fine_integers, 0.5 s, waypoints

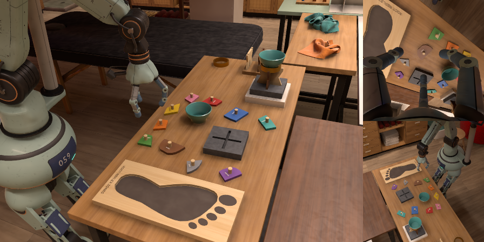R 384 85 1045, 0 0 -100, 9 100 0, 80, tips 0 -54 146, 39 23 147, -39 23 147. Base. Camera 779 -671 1570, -29 76 -58, 95 30 -7
38383,8474,104543,1485,31374,7,8000,0,-5404,14649,3891,2258,14661,-3890,2259,14661,0,0,0

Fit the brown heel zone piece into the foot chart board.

41541,9962,100905,2562,31321,-49,4186,0,-3324,14654,2323,1324,14668,-2322,1325,14669,-1,0,0
